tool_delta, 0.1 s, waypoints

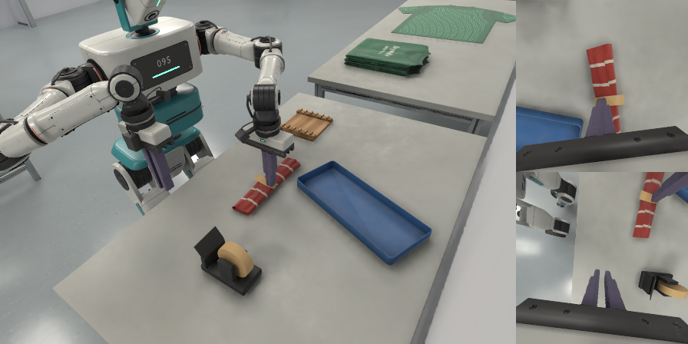R -270 531 630, 7 100 -5, 79 -9 -60, 12. L -12 631 731, 0 100 0, -80 0 60, 0. Base. Camera 659, -5 63 77, 100 8 0

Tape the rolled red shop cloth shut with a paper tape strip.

R501500499498500499500 L500500505499501500500 B500500500
